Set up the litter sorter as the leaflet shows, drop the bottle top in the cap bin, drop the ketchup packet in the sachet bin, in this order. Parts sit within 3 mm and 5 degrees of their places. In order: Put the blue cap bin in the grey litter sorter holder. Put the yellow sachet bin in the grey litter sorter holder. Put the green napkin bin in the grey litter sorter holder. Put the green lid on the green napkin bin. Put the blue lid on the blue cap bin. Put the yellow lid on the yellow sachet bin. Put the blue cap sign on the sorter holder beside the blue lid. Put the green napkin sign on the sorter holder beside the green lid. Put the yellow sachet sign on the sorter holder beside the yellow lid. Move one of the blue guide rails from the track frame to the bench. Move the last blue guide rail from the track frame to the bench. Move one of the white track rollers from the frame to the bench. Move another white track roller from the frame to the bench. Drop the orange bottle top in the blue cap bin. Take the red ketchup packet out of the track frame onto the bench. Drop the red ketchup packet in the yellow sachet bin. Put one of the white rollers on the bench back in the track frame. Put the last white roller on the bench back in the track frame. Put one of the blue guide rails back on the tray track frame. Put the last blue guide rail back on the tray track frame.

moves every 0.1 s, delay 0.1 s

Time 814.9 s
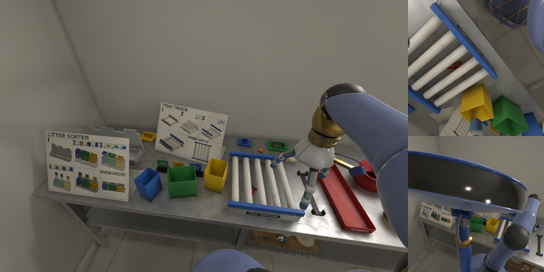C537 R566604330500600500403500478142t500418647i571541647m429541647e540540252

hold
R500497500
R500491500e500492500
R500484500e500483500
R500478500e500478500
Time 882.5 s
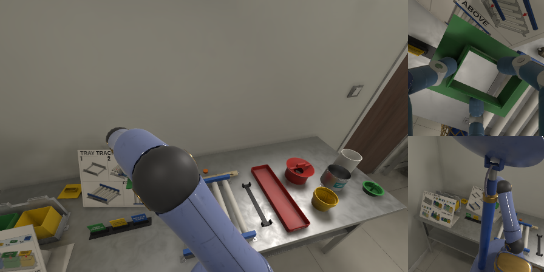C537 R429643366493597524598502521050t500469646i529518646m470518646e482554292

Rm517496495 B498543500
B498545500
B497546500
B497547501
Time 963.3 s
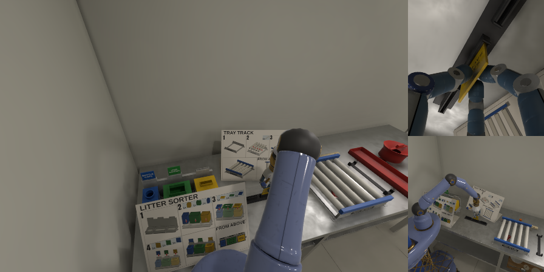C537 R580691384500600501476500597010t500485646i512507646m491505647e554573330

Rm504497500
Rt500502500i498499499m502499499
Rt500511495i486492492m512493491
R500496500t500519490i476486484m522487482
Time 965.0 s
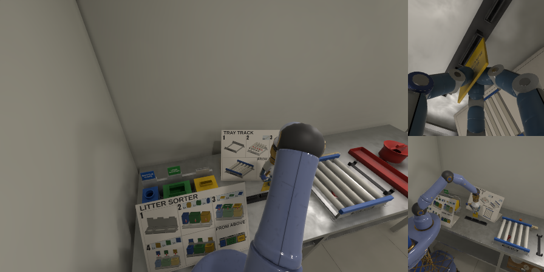C537 R575676384501600501476499597000t500489644i507503643m497502644e548563324

R455474507500500498500
R453475507
R452476508500500499500
R451477508500500499500
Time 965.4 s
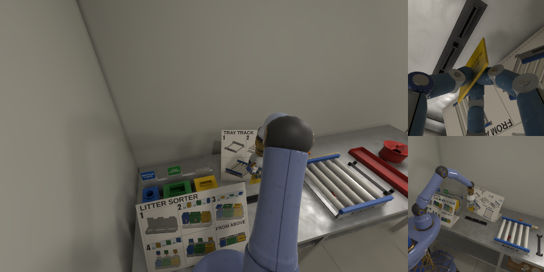C537 R556665388503600501476500597000t500489644i507503643m497502644e536557321

R451478507500500498500m524486479
R452479506500500498500
R453479507
R452480508501500499500
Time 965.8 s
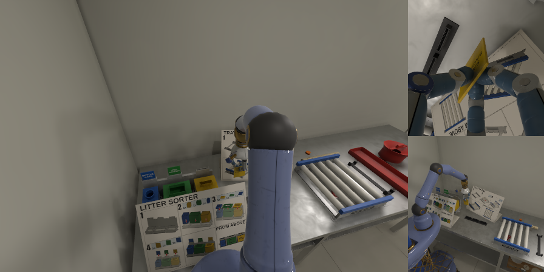C537 R534655391506600502476500597000t500489644i507503643m497502644e526554318

R451481509501500498500
R451482509
R450484509500500499500
R450488509500500498500
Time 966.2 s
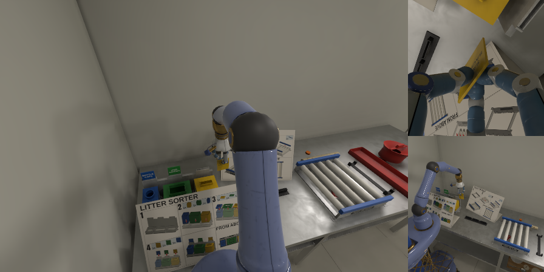C537 R513647395509600503477499597000t500489644i507503643m497502644e517555318

R455495508
R463502506501500499500
R477509504
R489513501
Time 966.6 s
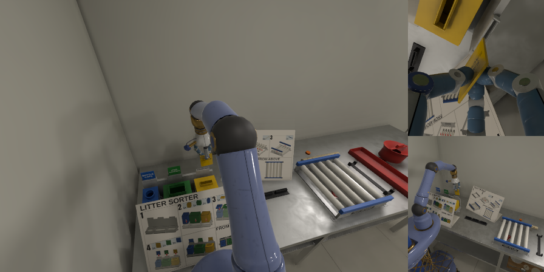C537 R495646398511599503477500597000t500489644i507503643m497502644e509559322

R496510501
R498505501
hold
hold
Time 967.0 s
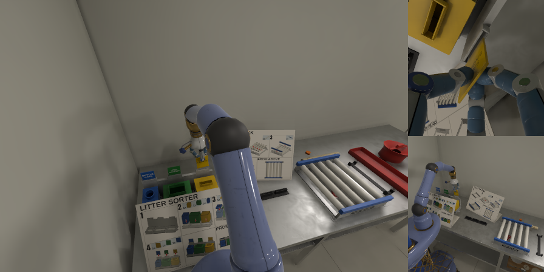C537 R493649398511599503477499597000t500489644i507503643m497502644e508560323

R501500500
hold
hold
R501502499
R501504499500500499500
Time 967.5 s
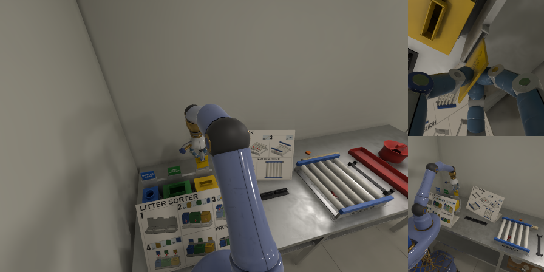C537 R493650398511599503477499597000t500489644i507503643m497502644e509560323

R501505500
R500505500
R500504500
R500503500
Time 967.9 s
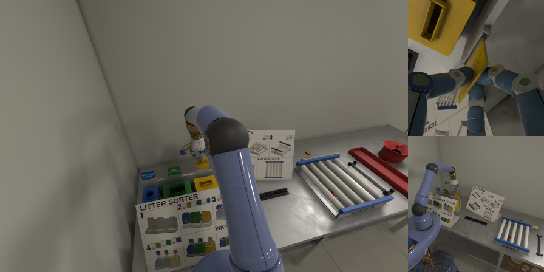C537 R493652398512599503477500597000t500489644i507503643m497502644e508561323

R499502500
R497501499
R498500499499500502500
R502501500499500505500
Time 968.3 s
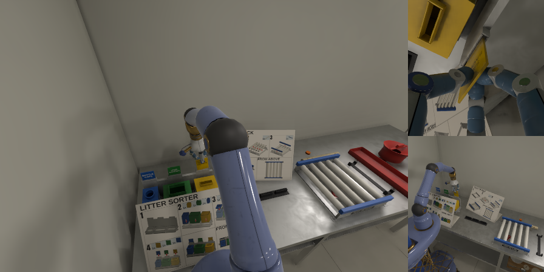C537 R492653398511599503477500597000t500489644i507503643m497502644e508561324

R505501502499500506500
R505501501498500507500
R504503500499500505500
R503505500
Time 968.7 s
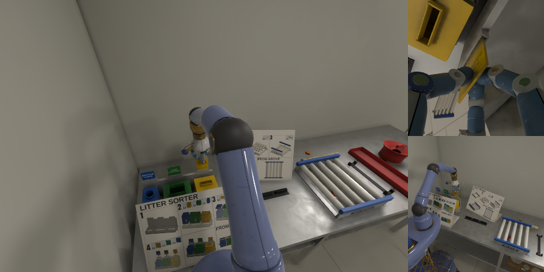C537 R494653398503600501477500597000t500489644i507503643m497502644e512561325

R501505500500500501500
R500505500
R500505500
R500506500
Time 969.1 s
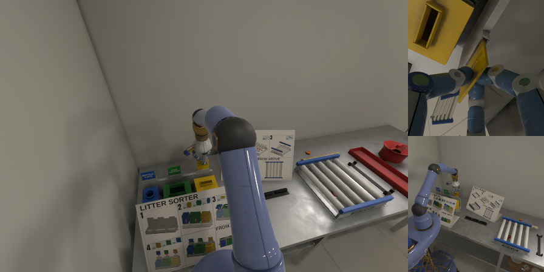C537 R494656398501600501477499597000t500489644i507503643m497502644e512562325

R500506500
R500506500
R500504499
R500499500
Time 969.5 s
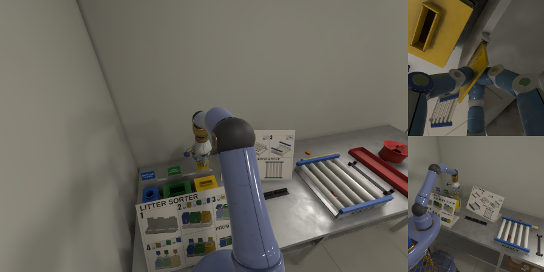C537 R494658398501600501477499597000t500489644i507503643m497502644e512562326

hold
R500500500
hold
hold
